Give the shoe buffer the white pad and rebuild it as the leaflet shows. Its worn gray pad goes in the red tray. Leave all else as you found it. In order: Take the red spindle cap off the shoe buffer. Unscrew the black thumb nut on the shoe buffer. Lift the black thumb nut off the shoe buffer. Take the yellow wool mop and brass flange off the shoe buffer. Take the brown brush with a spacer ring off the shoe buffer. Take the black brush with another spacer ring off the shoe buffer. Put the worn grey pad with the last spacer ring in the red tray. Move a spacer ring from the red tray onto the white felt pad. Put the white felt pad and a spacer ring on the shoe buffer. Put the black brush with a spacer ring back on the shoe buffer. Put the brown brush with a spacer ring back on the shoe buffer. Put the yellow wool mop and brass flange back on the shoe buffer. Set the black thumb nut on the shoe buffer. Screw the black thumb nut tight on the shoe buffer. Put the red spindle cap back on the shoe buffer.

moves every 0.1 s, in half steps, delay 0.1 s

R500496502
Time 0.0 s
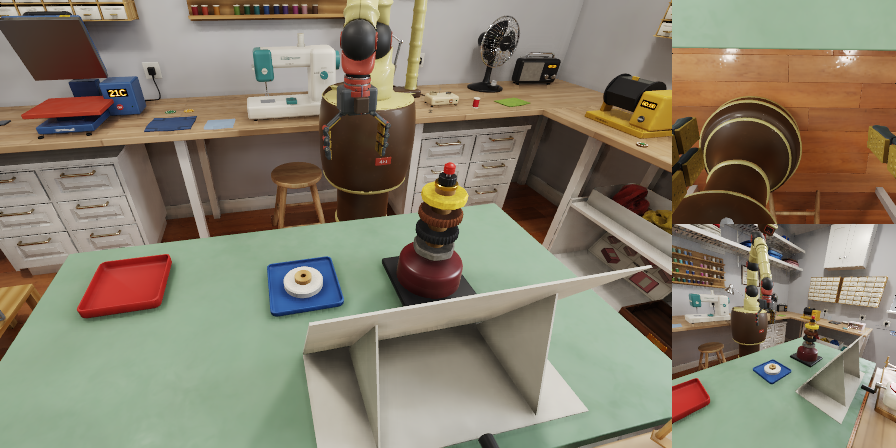C535 R514594471503600500403503475132e524447537

B502497501
B507488503
R500498500 B514475506
B521462508
B527453510
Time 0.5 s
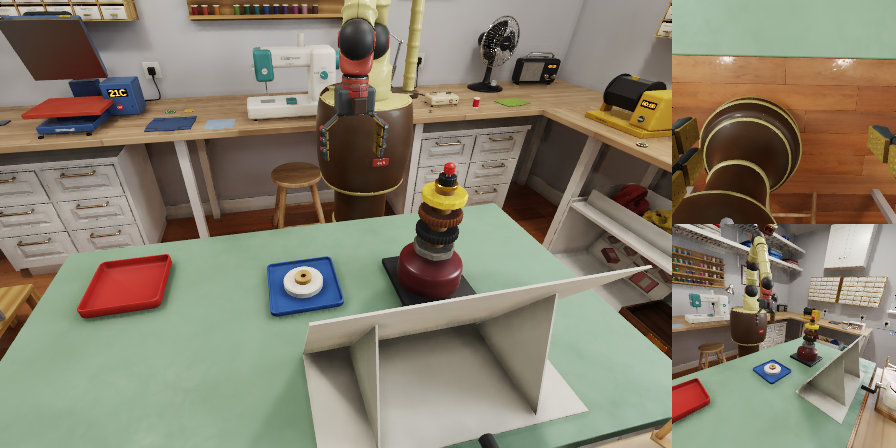C535 R511593466502600500404502474132e521447533

B531446512
B533443513
B533443513
B531447512
B527453510
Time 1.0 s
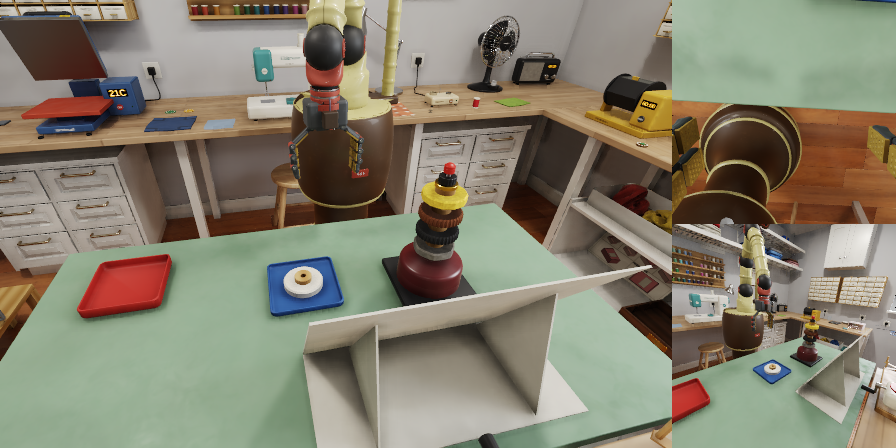C535 R493594442503600501405503470132e502447511

B522463508
B515475506
B507488503
hold
hold
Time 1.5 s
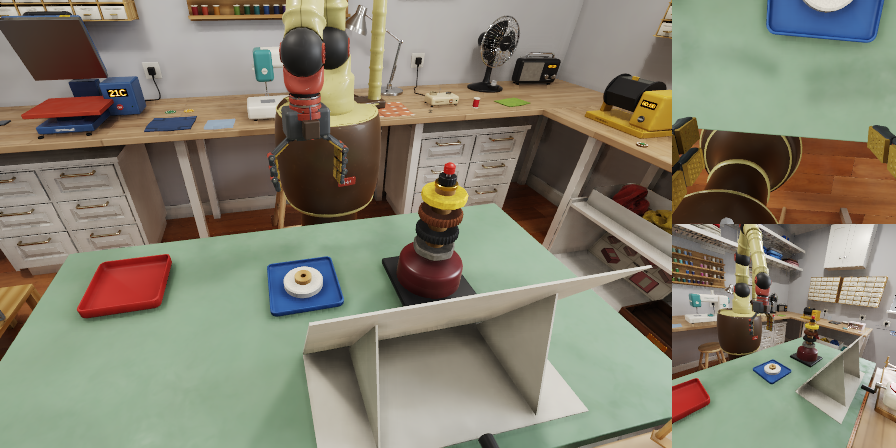C535 R485594430503600501405503468132e491446498

hold
hold
hold
hold
hold
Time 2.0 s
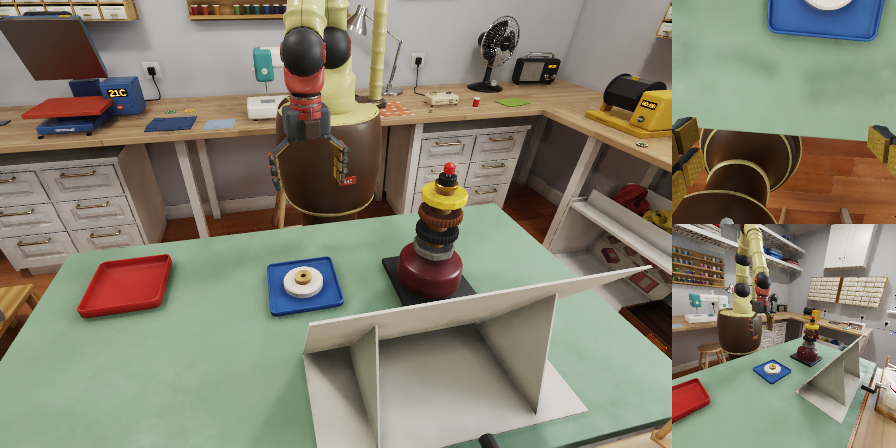C535 R485594430503600501405503468132e491447497

hold
R511488498500498500460
R522478492500494500460
R542460479500488500460
R560446472500482500500
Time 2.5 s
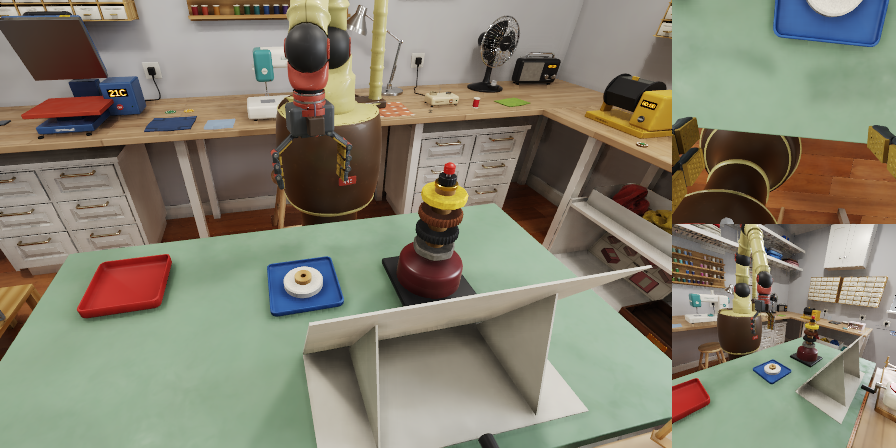C535 R488591429503600501406503465130e492446497

R574436465500478500460
R580432464500476500460
R582428464500476500460
R584426465500476498460
R584426465500476498460
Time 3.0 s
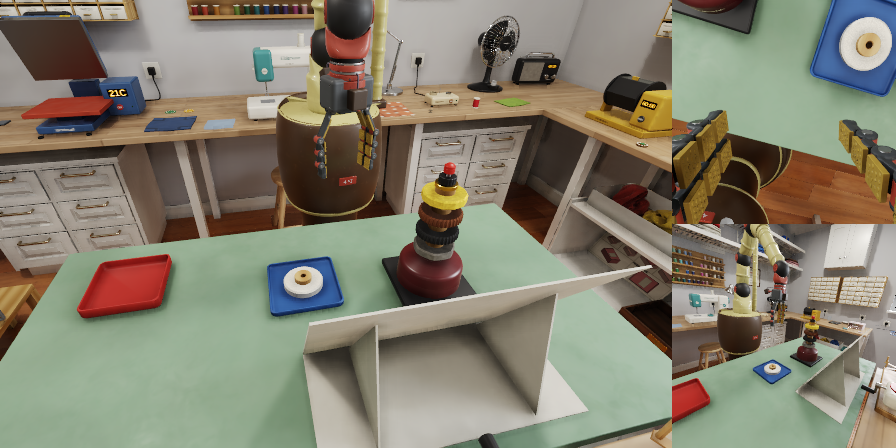C535 R507575420501600501415502448089e499443501

R582426462500476498465
R582428462500478498500
R582428462500478498500
R575432467500478498500
R564438471500478498500
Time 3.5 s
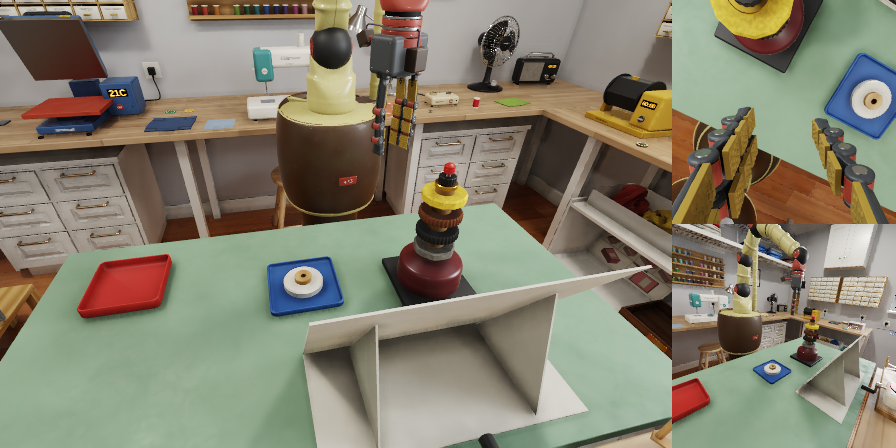C535 R528558411501600502427502432049e506442500

R546452480498484498500
R529468487498490498500
R511482496
hold
R498498502500500500500
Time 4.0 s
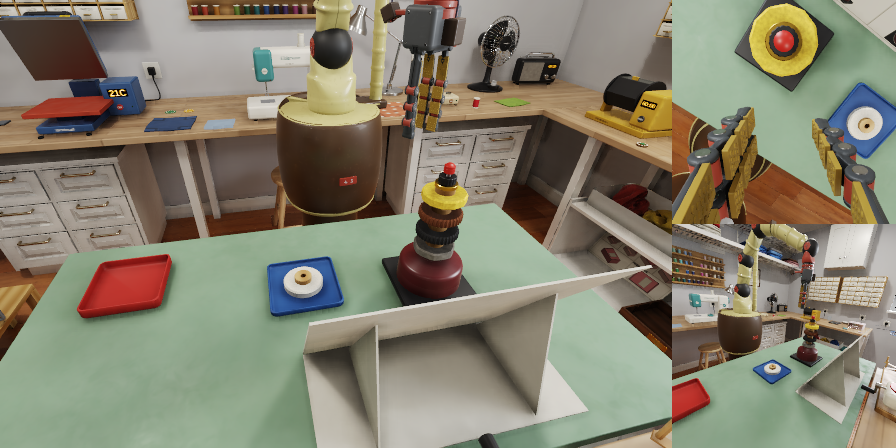C535 R537549407502600502434502425049e509442499

hold
R498498502
R500498498
R508500491
R522506478
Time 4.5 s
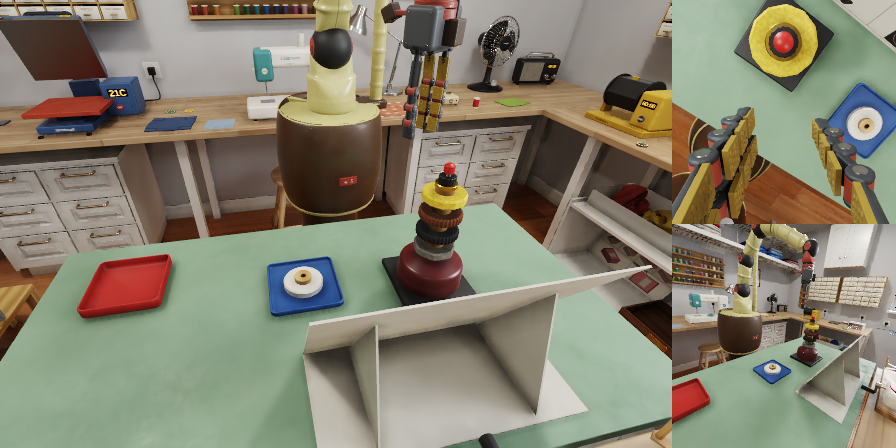C535 R537549406502600502434502425049e509442498

R540516461
R552522451
R554526449
R542528461
R520534479
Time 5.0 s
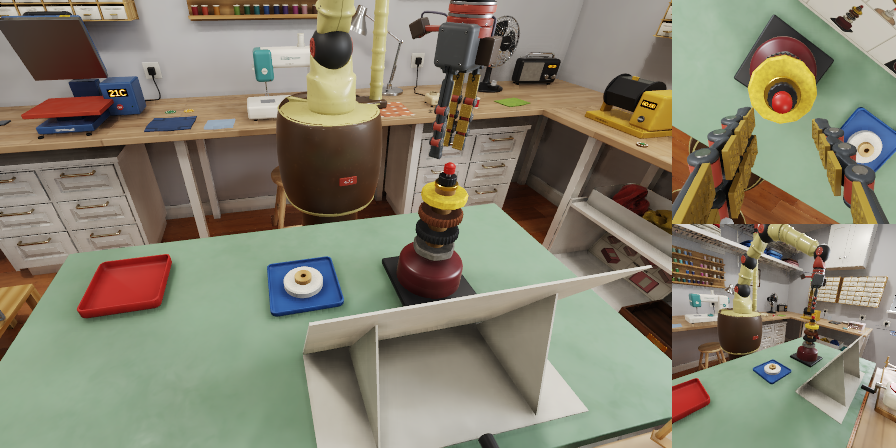C535 R548555395501600502434503425049e515449488

R505534495
R498526502
R498516502
hold
hold
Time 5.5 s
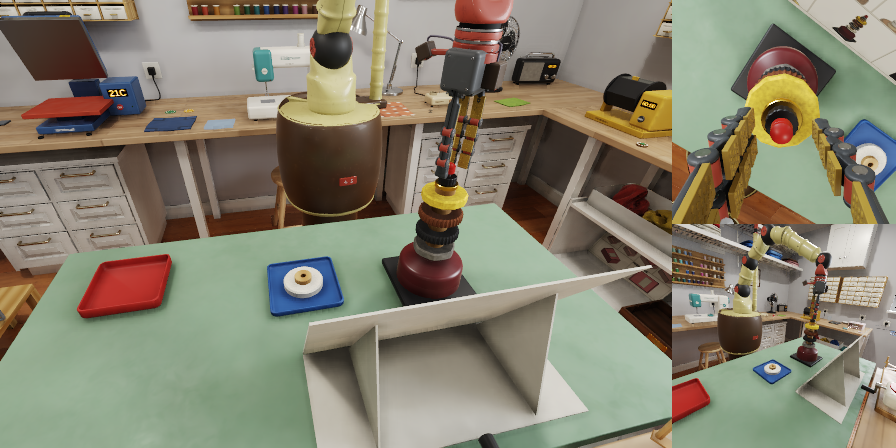C535 R550562393502600502434502425049e518453483

hold
R497496504500500500460
R497496504500500500460
R498496502500500500460
hold
R498498502500500498460
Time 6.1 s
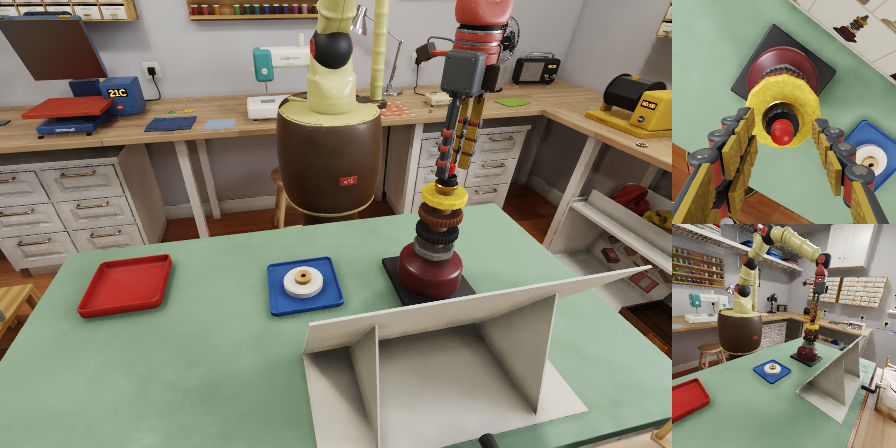C535 R550562393502600502434502425048e518453483

R498498502500500498460
R495496503500500500466
hold
hold
R496496499
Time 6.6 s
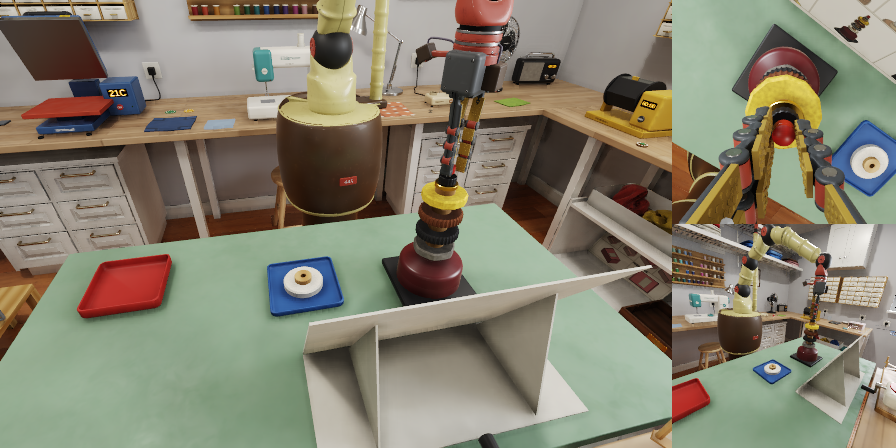C535 R550562394502600502434503425018e518453483

hold
hold
R496490501
R496480501
R496470501
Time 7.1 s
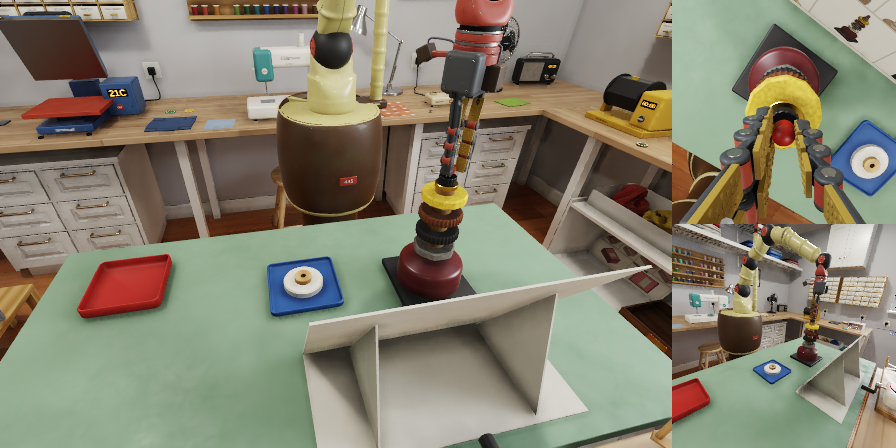C535 R550562394502600502434503425018e518453483

R497464504
R499474504
hold
hold
R498498500
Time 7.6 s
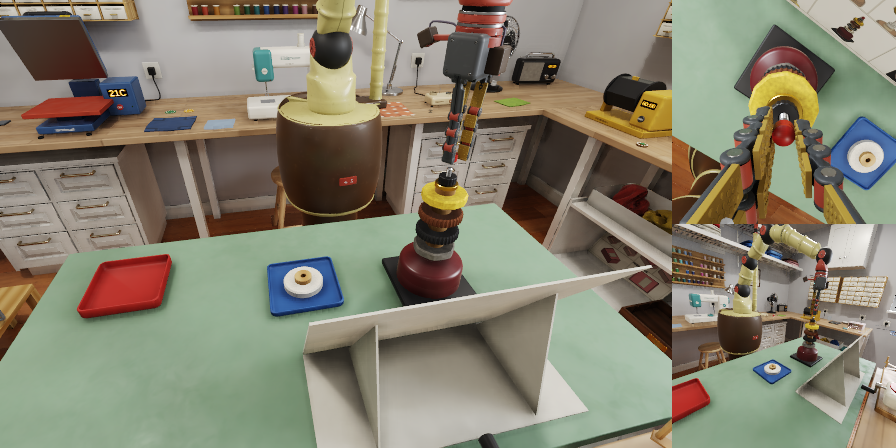C535 R550557394502600502434502425018e517452485

hold
hold
hold
R495494503
R493492503
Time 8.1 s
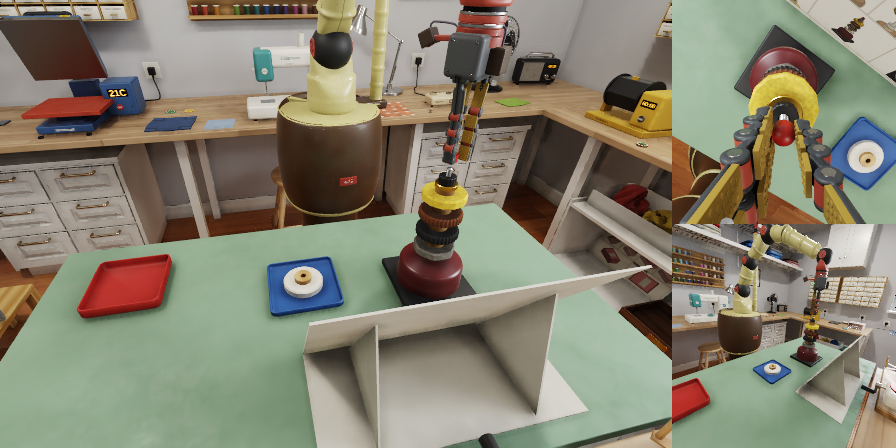C535 R551557394502600502434503425018e517452485

hold
hold
hold
R499498504
R508496510500510500500
R521494518500522500500
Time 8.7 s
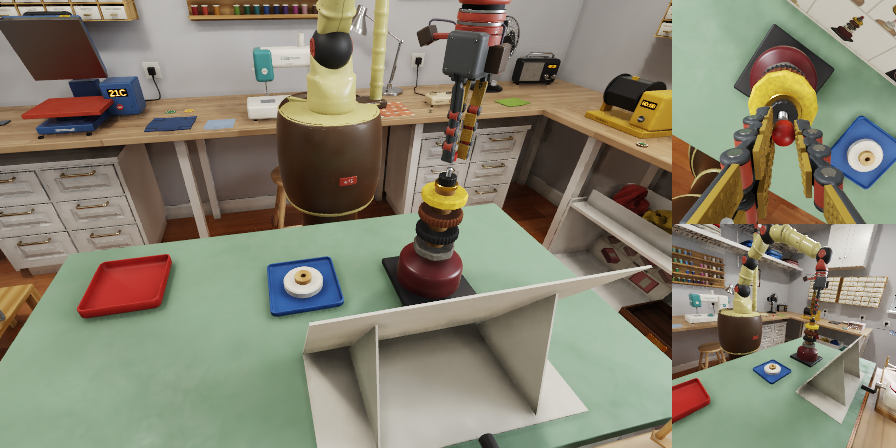C535 R550556394502600502434503425018e517451485

R543502530500542500500
R562520540500558500500
R569548543500566500500
R564572540500564498500
R551594534500560498500
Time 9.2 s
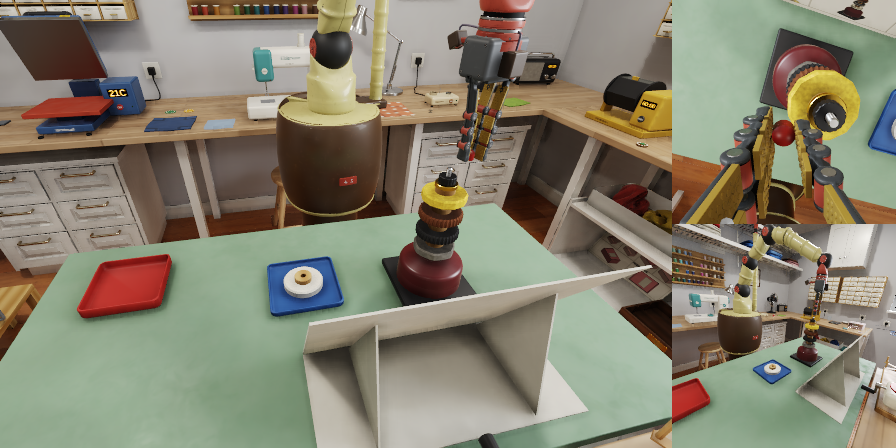C535 R563560401502600501411502454018e522451488

R540600528498556498500
R534602525498556498500
R534600523498556498500
R536604525500556498500
R538604523500556498500
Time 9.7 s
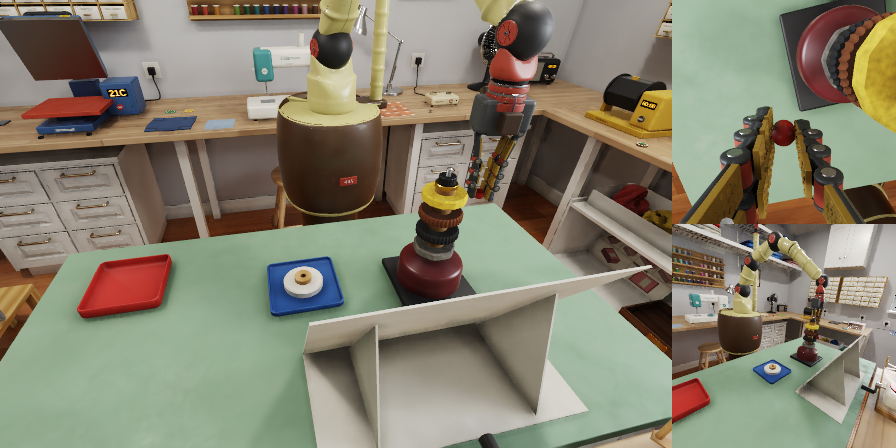C535 R575586407502600500400502503018e531460483

R538606525498552498500
R536604525498548500500
R532606524498550500500
R527602519498550498500
R514590513498534498500
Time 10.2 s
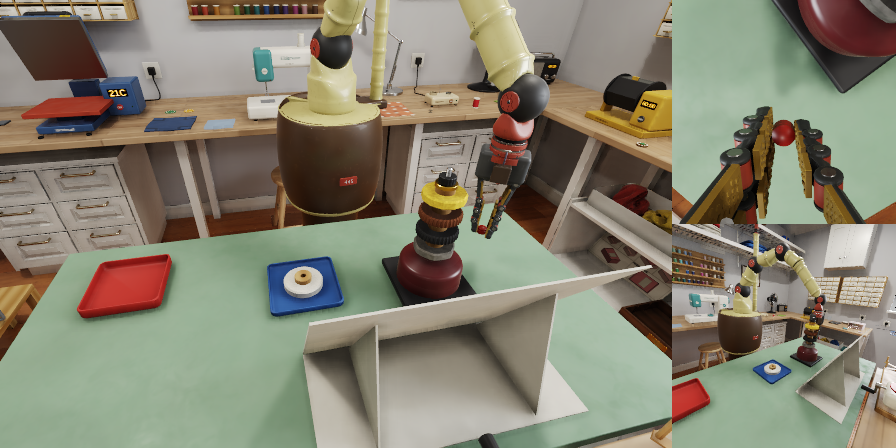C535 R586613412501600499412501547018e542473476

R505568505
R498544502
R495526503
R496510501
hold
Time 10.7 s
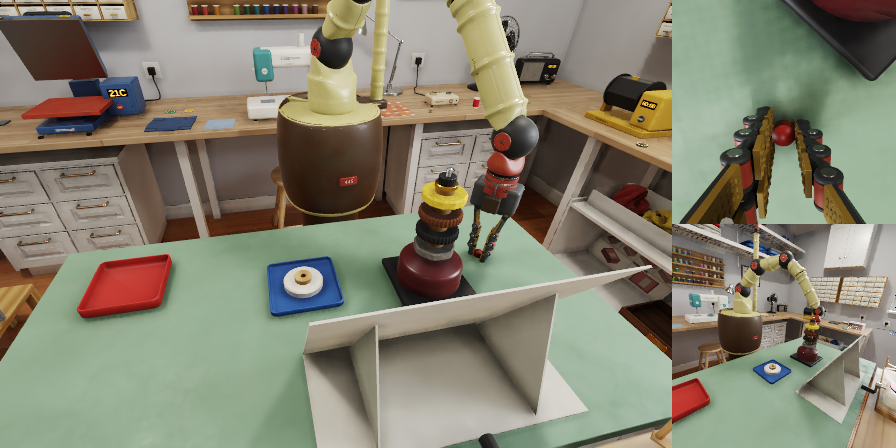C535 R588629414502600498419502559018e546483472

hold
R498500502500500500519
hold
hold
hold
hold
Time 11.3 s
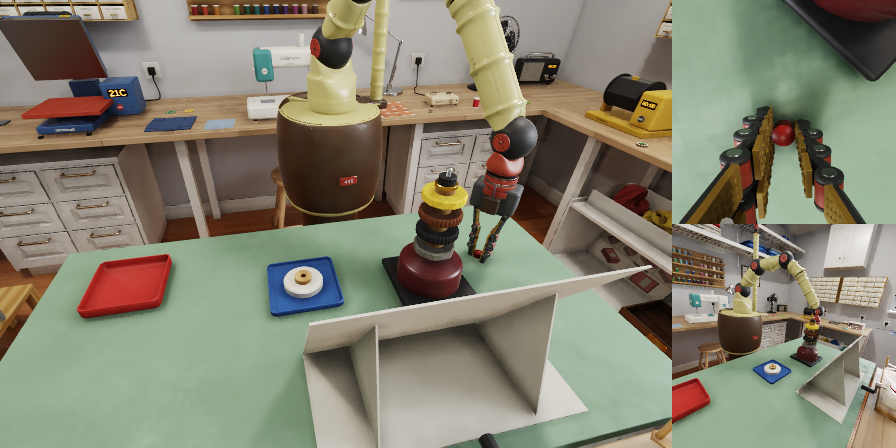C535 R588630414502600498420503559020e546484472

hold
hold
hold
R498492502
R496478501
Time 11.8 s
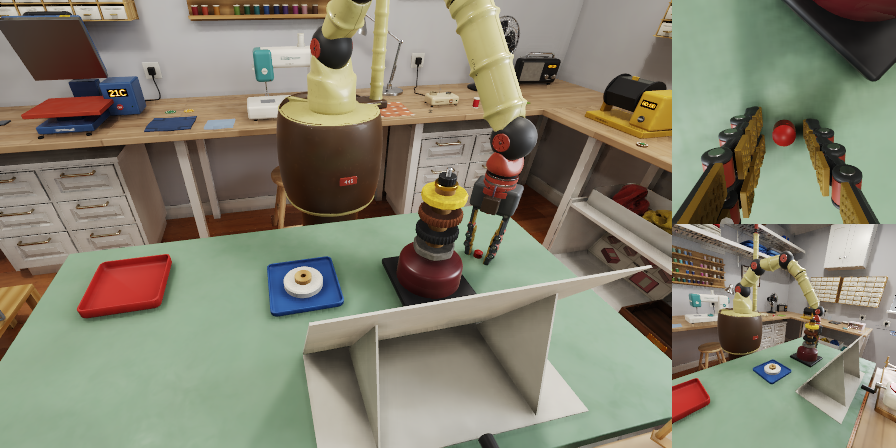C535 R588629414502600498419503559036e546483472

R496452499500508500517
R496420497500522500500
R496396497500532500500
R496386499500534500500
R498382500502536500500
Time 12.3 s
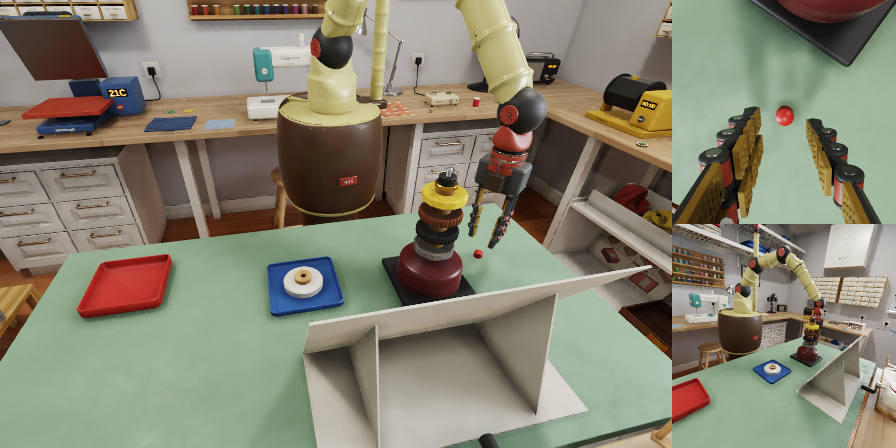C535 R588613413502600497430503571042e543475476

R500380498502538500500
R500380500502542500500
R499382504500544500500
R499382504500544500500
R498380500502544500500
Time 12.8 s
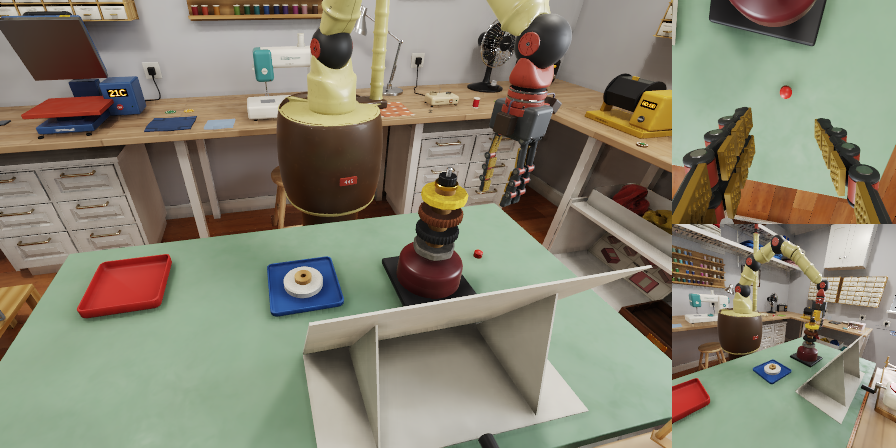C535 R588585412501600497458504591054e536460486

R487382494502550500500
R468388484502556500500
R444404473502558500500
R420426459500560500500
R406456448500558500500
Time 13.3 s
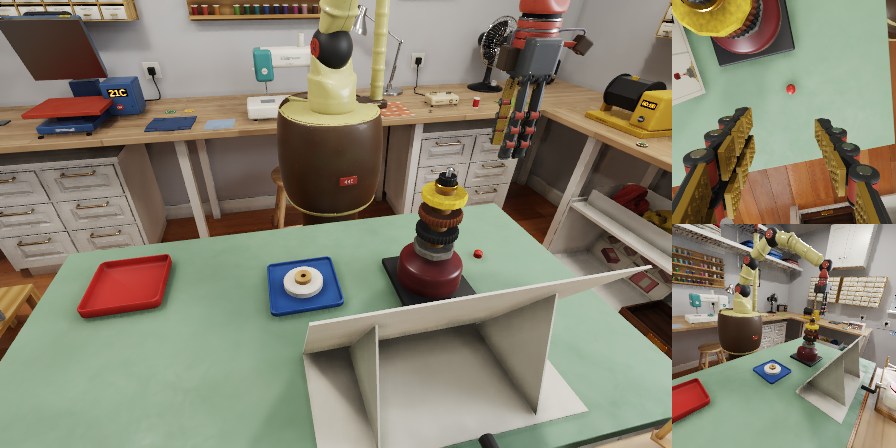C535 R580558408500600497503503600054e529451493

R403480443500554500500
R406498446502548500500
R410508449502542502500
R422508459500534502500
R442506471498522502500
